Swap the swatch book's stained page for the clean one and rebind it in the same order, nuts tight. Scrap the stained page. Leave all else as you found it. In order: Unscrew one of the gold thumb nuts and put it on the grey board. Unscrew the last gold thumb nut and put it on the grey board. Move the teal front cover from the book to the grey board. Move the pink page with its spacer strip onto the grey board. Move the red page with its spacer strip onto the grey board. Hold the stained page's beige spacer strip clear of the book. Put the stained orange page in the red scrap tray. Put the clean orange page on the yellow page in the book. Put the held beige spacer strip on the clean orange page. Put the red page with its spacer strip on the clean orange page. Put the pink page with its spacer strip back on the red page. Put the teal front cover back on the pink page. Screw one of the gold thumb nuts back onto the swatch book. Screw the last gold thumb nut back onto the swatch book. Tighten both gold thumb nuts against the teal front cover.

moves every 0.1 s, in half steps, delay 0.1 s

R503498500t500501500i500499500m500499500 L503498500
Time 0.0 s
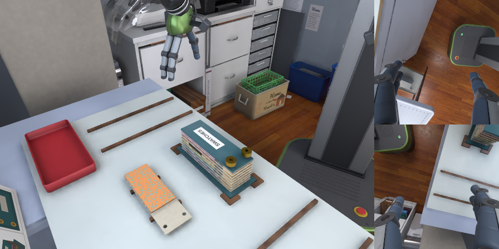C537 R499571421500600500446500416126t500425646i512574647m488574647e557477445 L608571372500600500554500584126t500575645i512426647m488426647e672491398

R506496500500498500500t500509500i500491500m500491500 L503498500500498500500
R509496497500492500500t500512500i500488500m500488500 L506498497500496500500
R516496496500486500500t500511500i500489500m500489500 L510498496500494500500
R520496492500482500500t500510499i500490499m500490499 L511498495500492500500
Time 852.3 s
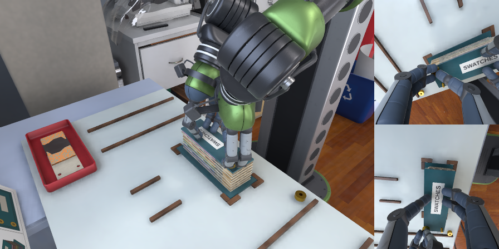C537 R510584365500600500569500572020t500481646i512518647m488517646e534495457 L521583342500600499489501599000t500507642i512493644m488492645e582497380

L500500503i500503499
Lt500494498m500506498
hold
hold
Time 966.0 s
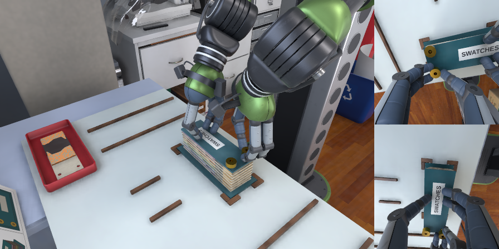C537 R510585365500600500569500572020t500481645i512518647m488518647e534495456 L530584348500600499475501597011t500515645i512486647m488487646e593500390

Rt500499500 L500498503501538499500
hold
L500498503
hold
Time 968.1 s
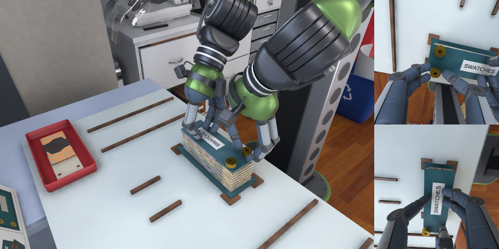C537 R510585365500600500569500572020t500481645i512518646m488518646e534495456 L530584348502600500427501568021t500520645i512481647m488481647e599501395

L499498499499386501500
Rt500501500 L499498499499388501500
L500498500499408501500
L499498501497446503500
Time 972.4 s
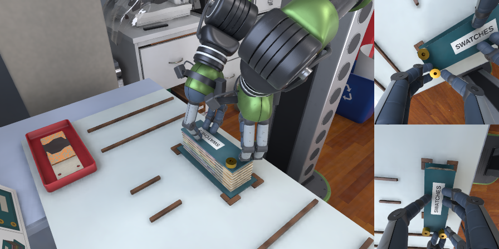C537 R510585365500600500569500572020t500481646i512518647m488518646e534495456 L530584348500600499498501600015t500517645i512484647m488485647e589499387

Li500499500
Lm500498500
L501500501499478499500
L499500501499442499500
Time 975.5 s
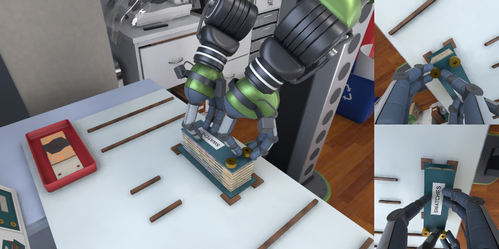C537 R510585365500600500569500572021t500481645i512518646m488518646e534495456 L529584347501600500400501507012t500515645i512486647m488487646e606501403

L501498504500582500500
L501500504501580501500
Ri500503502 L501500504501580501500
L501498504500580500500
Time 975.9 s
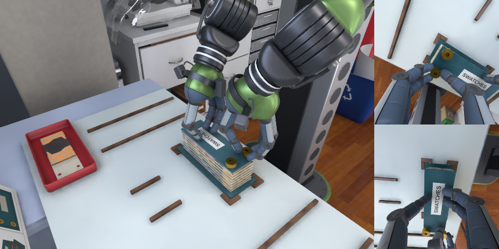C537 R510585365500600500569500572021t500481645i512518646m488518646e534495456 L529584348501600499416501554011t500515645i512486647m488487647e601501398

Rm500499501 L503498503500580500500
L501498501501580499500
L501500501501580499500
L501498501501580499500
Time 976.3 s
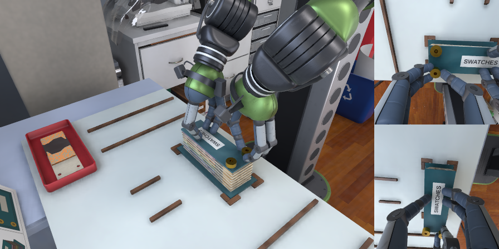C537 R510585365500600500569500572020t500481645i512518647m488518647e534495456 L530584348500600499452501588011t500515645i512485647m488487647e596500393

L501498501500580500500
Rm500500499 L501498501500566500500
Ri500503501 L500500503500540500500
L500498503
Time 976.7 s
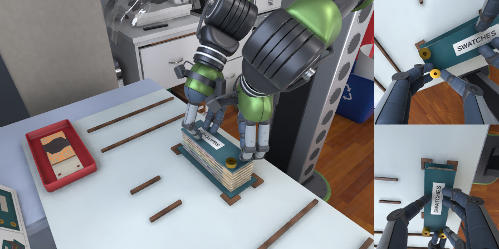C537 R510585365500600500569500572020t500481645i512518647m488517647e534495456 L530584348500600499495501600011t500515645i512485647m488486647e590499388

Rm500501500
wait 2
Lt500499500i500502500
Lt500501500i500501500m500501500
Lt500502500i500499500m500498500
Lt500503500i500497500m500497500
Lt500504500i500496500m500495500
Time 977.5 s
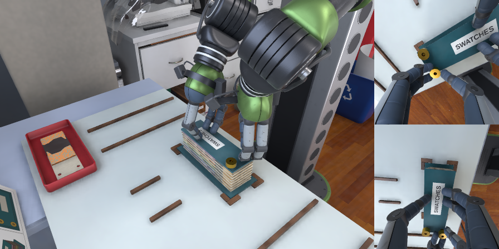C537 R510585365500600500569500572020t500481645i512518647m488518646e534495456 L530584348500600499498501600014t500516645i512485647m488485647e589499387

Lt500503500i500496500
Lm500497500
Li500499499
L501500501500478500500
L500500500500442500500
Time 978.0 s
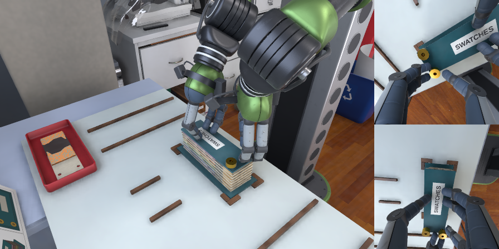C537 R510585365500600500569500572020t500481645i512518647m488518646e534495456 L530584348500600499498501600021t500519645i512481647m488481647e589499387

L499500501500410500500
L497498500500392500500
L499498501500388500500
L499498501500386500500
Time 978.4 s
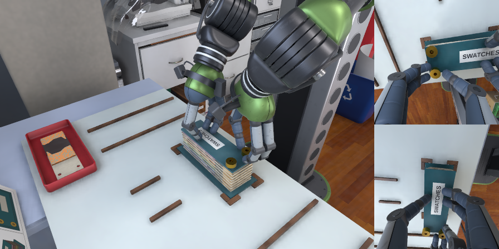C537 R510585365500600500569500572020t500481645i512518647m488518646e534495456 L529584348501600499454501589022t500520645i512481647m488481647e594500391

L499498501499388501500
L500498500499388501500
L500498500499388501500
L500498500499386501500
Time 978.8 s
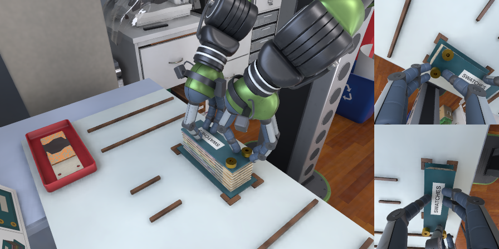C537 R510585365500600500569500572020t500481645i512518646m488518646e534495456 L529584348502600501408502539022t500520645i512481647m488481647e602501399

L499498499497408503500
L497498500497446503500
hold
hold
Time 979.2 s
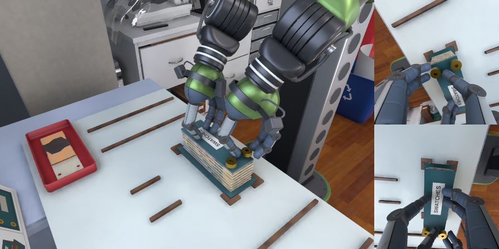C537 R510585365500600500569500572020t500481645i512518646m488518646e534495456 L529584347501600501401501483022t500520645i512481647m488481647e607501404

hold
L501500501499500499500
hold
Ri500503502
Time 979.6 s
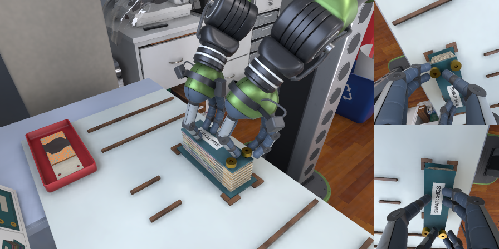C537 R510585365500600500569500572020t500481645i512518646m488518646e534495456 L529584347501600501402501481022t500520645i512481647m488481647e608501404

hold
Lt500495500i500505500m500506500
hold
Lt500495500i500505500m500506500
Lt500499500i500501500m500502500
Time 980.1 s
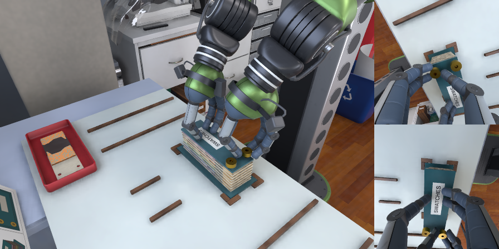C537 R510585365500600500569500572020t500481645i512518647m488518646e534495456 L529584347501600500402501481014t500516645i512484647m488485647e608501404

Lt500498499i500501499m500502499
hold
Lt500497499i500503499m500504499
hold
Ri500504501 L500498503500514500500
L500498503500542500500
L501498504500564500500m500503499
L501498504500576500500
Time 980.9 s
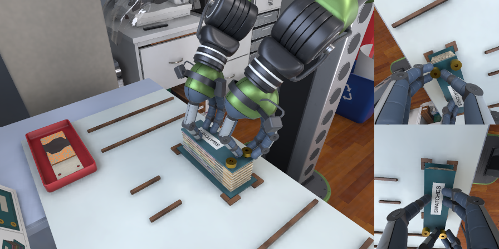C537 R510585365500600500569500572020t500481645i512518646m488518646e534495456 L529584347502600500401502490012t500515645i512485646m488486647e607501404

L501498504501580501500
L500498503501582501500
L501498504501582501500
Ri500503502 L501498504500580500500
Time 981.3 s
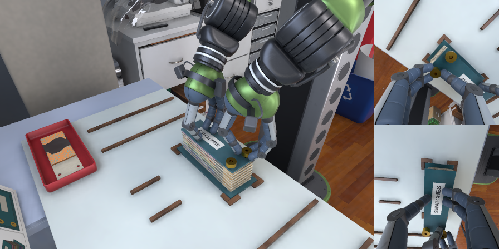C537 R510585365500600500569500572020t500481645i512518646m488518646e534495456 L529584348501600500407501537012t500515645i512485646m488487647e603501400

L501498504500580500500
L501500501500580500500
L501500501501580499500
L501498501501580499500
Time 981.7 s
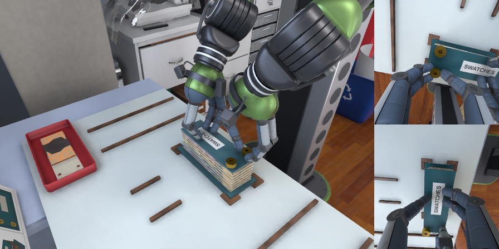C537 R510585365500600500569500572020t500481645i512518647m488518646e534495456 L529584348500600499436501577012t500515645i512485646m488487647e597501394

L501498501501580499500
L501498501500580500500
L501498501500566500500
hold
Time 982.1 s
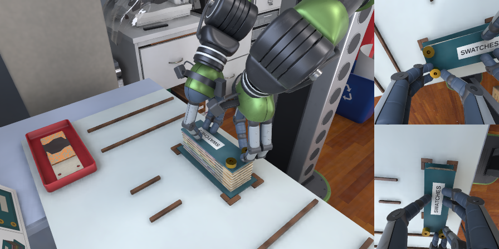C537 R510585365500600500569500572020t500481645i512518647m488518646e534495456 L530584348500600499481501598012t500515645i512485646m488487647e591500389

L500498503
L500498503499504499500
hold
hold
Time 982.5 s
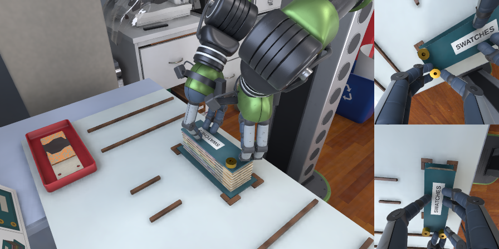C537 R510585365500600500569500572020t500481645i512518647m488518646e534495456 L530584348500600499498501600012t500515645i512485646m488487647e590499387

hold
Lt500498500i500501500m500501500
Lt500501500i500501500m500501500
Lt500502500i500498500m500498500
Lt500503500i500497500m500497500
Lt500504500i500496500m500496500
hold
Li500499500m500497500
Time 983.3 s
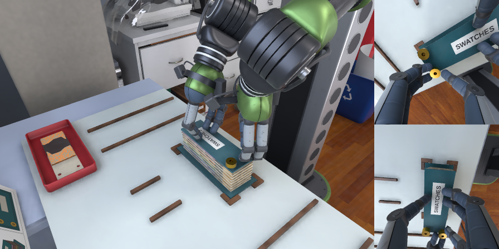C537 R510585365500600500569500572020t500481645i512518647m488518646e534495456 L530584348500600499498501600018t500518646i512482647m488484647e589499387

hold
L501500501500478500500
L499500501500442500500
L499500501500410500500
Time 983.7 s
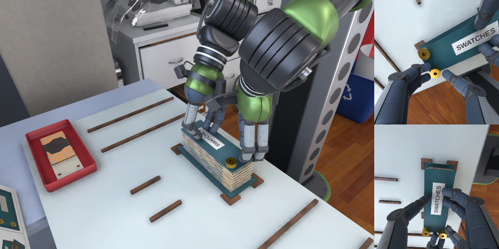C537 R510585365500600500569500572020t500481645i512518647m488518646e534495456 L530584348501600499491501600021t500520646i512481647m488481647e590499387

L499498501500392500500
L500500503500388500500
L499498501500386503500m500500499
L499498501499388501500
